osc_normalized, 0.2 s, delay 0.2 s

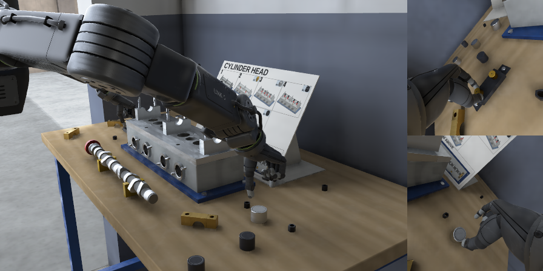R 511 -379 74, 0 0 -100, 98 18 0, 36, tips 13 6 105, 13 73 105, 5 37 62, -8 34 56, -18 33 50. L 525 430 29, 0 0 -100, -97 25 0, 3, tips 12 -28 104, 14 -50 105, 5 -36 56, -8 -34 51, -18 -33 45. Base. Camera 4 -1003 442, 49 82 -30, 85 -52 -3

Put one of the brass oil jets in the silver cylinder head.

[0.000, 0.000, 0.000, 0.000, 0.000, 0.000, 0.11, 0.000, 0.000, 0.000, 0.000, 0.000, 0.000, 0.000, 0.000, 0.000, 0.000, 0.000, 0.000, 0.000, 0.000, 0.000, -0.125, -0.153, 0.099, 0.000, 0.000, 0.000, 1.00, 0.000, 0.000, 0.000, 0.000, 0.000, 0.000, 0.000, -0.007, -0.005, 0.000, 0.000, -0.006, 0.000, 0.000, 0.000, 0.000, 0.000, 0.000]
